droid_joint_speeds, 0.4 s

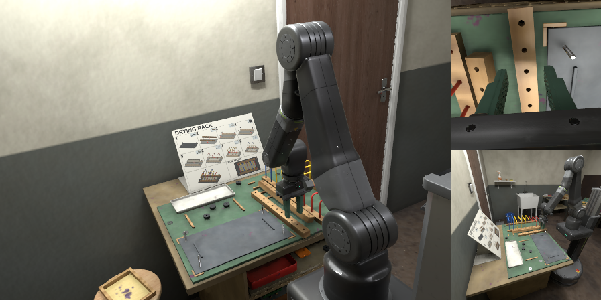R joints 0 33 115 0 32 -3, 401 -67 73, 0 0 -100, -4 100 0, 40. Torso joints 459. Base. Camera -362 469 690, 86 -35 -37, -41 -91 -10

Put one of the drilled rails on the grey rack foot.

[-0.02, 0.08, -0.23, -0.02, 0.16, 0.03, 0.64, 0.000, 0.000, 0.000, 0.000]
